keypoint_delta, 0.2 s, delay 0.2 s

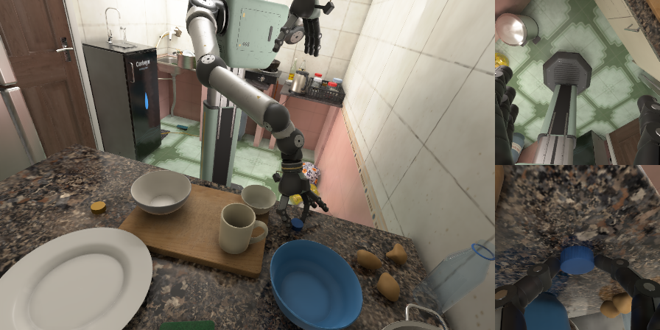R 220 489 485, 24 88 -40, 86 0 52, 35, tips 0 -28 145, 23 103 129, 0 25 147, -23 103 129. L 167 81 826, 0 100 0, -86 0 -51, 126, tips 0 76 145, 23 -74 147, 0 -74 147, -23 -74 147. Camera 509, 8 55 83, 99 -15 0

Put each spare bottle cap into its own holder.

R500492500514500509487500493t500502499i500494505m500496499r500494505 L500500500500500500500500500
